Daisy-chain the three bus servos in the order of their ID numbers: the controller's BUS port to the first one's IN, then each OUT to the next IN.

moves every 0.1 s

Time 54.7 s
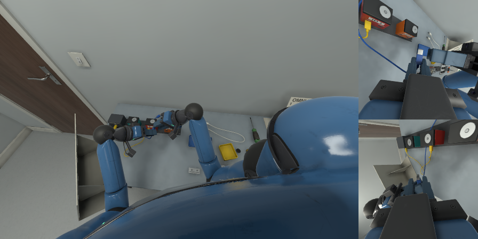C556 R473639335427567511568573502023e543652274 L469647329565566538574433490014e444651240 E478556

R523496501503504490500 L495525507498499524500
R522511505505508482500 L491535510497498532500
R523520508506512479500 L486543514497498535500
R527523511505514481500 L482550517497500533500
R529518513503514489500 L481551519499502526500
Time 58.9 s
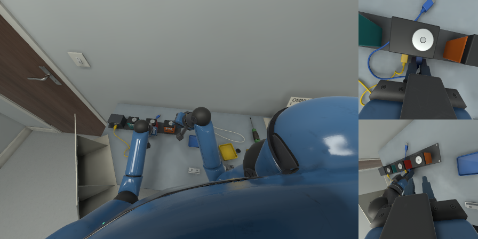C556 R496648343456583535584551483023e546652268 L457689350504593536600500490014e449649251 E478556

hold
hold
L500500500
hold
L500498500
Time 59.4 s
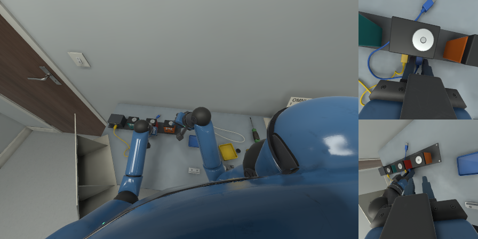C556 R496648343456583535584551483023e546652268 L457689350504593536600500490023e449649251 E478556

L500490500
L499480499
L495472494
L489468490500500501500
L482467497500501502500
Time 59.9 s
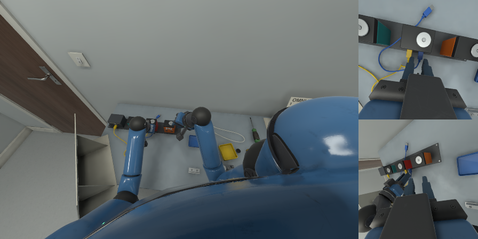C556 R496648343456583535584552483023e546652268 L455677348503593536599501490023e449649252 E478556

L476468507500501503500
L469470521500502504500
L464473531500503505500
L468478530500502504500
L475483524500502503500
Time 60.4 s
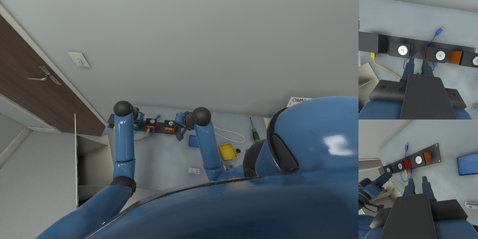C556 R496648342456583535584551483023e546652267 L438661359498593536599507486023e444643266 E478556

L486490513
L496496503501500501500
hold
hold
hold
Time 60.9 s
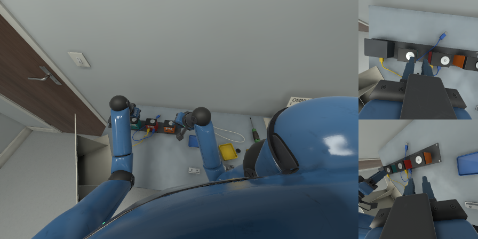C556 R496648343456583535584552483023e546652268 L435659363497593537598509485023e443641270 E478556

hold
L500500501
hold
L500500500
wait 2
B500500499
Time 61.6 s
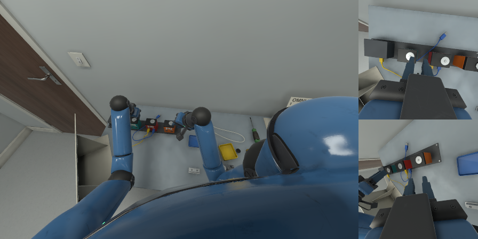C556 R496648343456583535584551483023e546652268 L435659363497593537598509485023e443641270 E478556

B500500490
B500499474
B500499458
B500499448
B499499446
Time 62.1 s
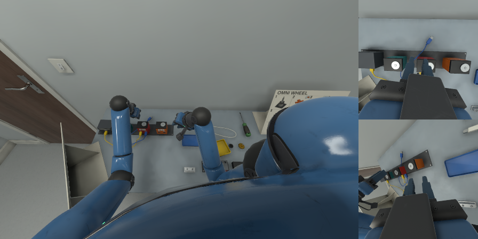C556 R496648343456583535584551483023e546652268 L435659363497593537598509485023e443641270 E478556

B499498452
B500499466
B500500484
hold
hold
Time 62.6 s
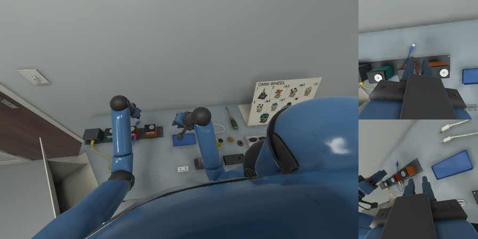C556 R496648343456583535584552483023e546652268 L435659363497593537598509485023e443641270 E478556

hold
hold
hold
L494510505498506502500
L487522510495512504500
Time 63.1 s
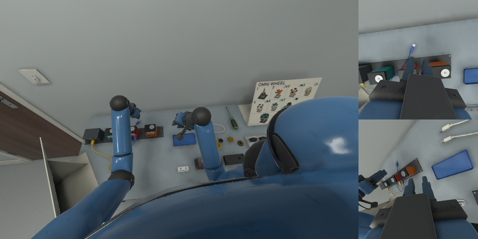C556 R495648343456583535584552483023e546652268 L433661364497593536598510481023e442640271 E478556

L483530514490516503500
L481535515485518502500
L484535513484515500500
L490530509486511498500
L495523505491506498500
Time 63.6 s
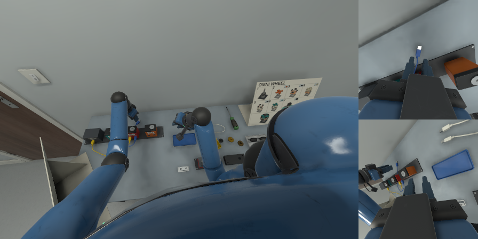C556 R496648342456583535584551483023e546652267 L425679370503599511588502453023e437629285 E478556

L499516502496503499500
L500509500499501500500
L500503500
L500501500
hold
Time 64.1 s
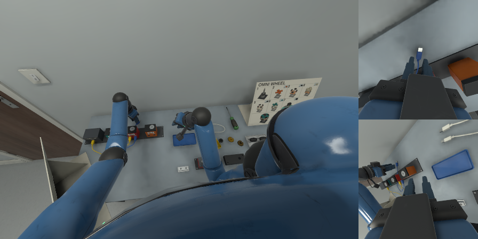C556 R496648343456583535584551483023e546652268 L425684371504600507587500451023e436626288 E478556

hold
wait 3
L500499499
hold
hold
L500507498499499501500
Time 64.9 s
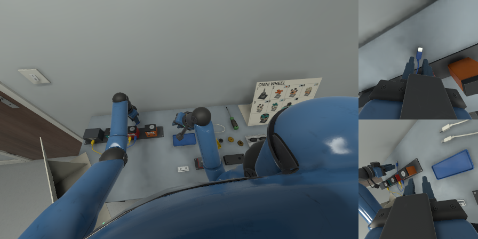C556 R496648343456583535584551483023e546652268 L425685371504600507587500451023e436627288 E478556

L501515496
L501518497499499500500
L500516500
L500511501
L500507500
